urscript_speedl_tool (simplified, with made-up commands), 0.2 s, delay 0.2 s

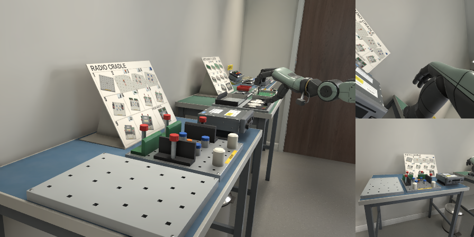R 357 161 1164, -41 58 71, -48 -79 37, 66, tips 20 14 149, 27 99 150, 6 99 150, -16 99 146. Base. Camera 1157, 1 24 97, 100 -5 0

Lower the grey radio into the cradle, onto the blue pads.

speedl(in_tool([0.065, -0.009, -0.016, -0.56, 0.35, 0.01]), a=5)
rq_move(110)
set_thumb([0.000, 0.000, 0.000])
set_index([0.000, 0.000, 0.000])
set_middle([0.000, 0.000, 0.000])
set_ring([0.000, 0.000, 0.000])
set_base([0.000, 0.000, 0.00])
